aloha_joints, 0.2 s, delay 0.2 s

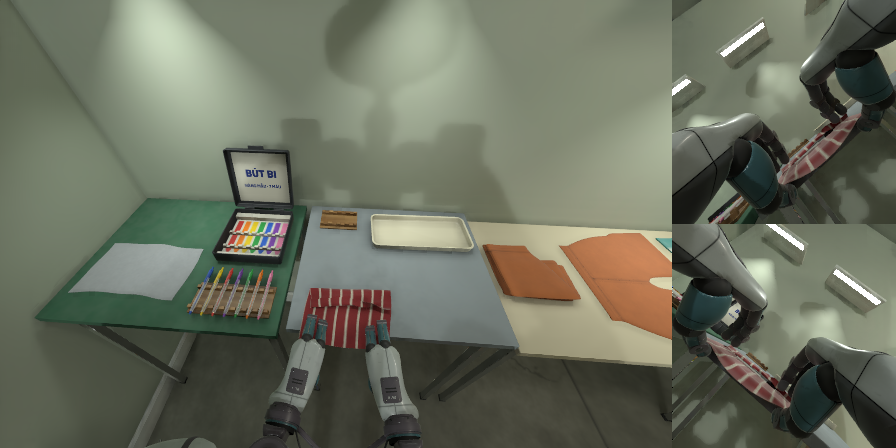R joints 21 46 -69 132 -73 -68 84, 429 -73 16, 76 0 -65, 64 17 75, 28, tips 22 31 153, 29 80 155, 5 79 155. L joints 21 46 -68 132 -73 -68 83, 430 75 16, 76 1 -65, -64 18 -75, 31, tips 22 -31 153, 30 -85 154, 6 -80 154. Torso joints 479. Base. Camera 197 6 643, 70 5 -71, 7 -100 0
[0.365, 0.809, -1.186, 2.309, -1.279, -1.188, 1.450, 0.26, 0.022, -0.031, 0.153, 0.030, -0.085, 0.154, 0.006, -0.080, 0.154, 0.372, 0.811, -1.196, 2.311, -1.278, -1.190, 1.459, 0.24, 0.022, 0.031, 0.153, 0.029, 0.080, 0.155, 0.005, 0.079, 0.155, 0.479, 0.000, 0.000, 0.000]

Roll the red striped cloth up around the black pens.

[0.365, 0.809, -1.186, 2.312, -1.278, -1.188, 1.447, 0.17, 0.021, -0.037, 0.153, 0.030, -0.080, 0.154, 0.006, -0.072, 0.154, 0.372, 0.810, -1.197, 2.311, -1.278, -1.191, 1.457, 0.12, 0.021, 0.037, 0.153, 0.029, 0.072, 0.155, 0.005, 0.070, 0.155, 0.479, 0.000, 0.000, 0.000]
